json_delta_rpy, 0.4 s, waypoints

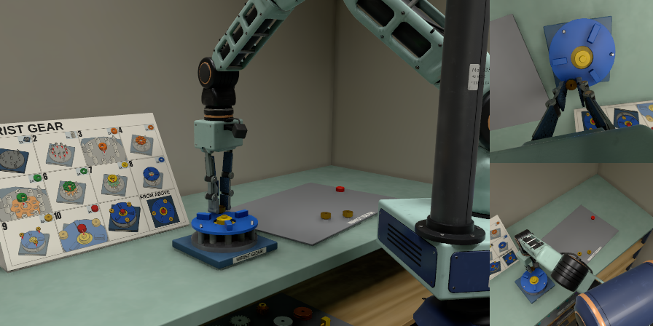R 371 417 89, -1 0 -100, -68 74 0, 25. Base. Camera -691 492 386, 97 -12 -19, -12 -99 0

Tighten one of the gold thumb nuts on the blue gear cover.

{"arm": {"position": {"x": 0.8, "y": -0.1, "z": 0.1}, "grip": 0.27}, "base": {"forward": -0.2, "left": 0.0, "turn_left": 0.0}}
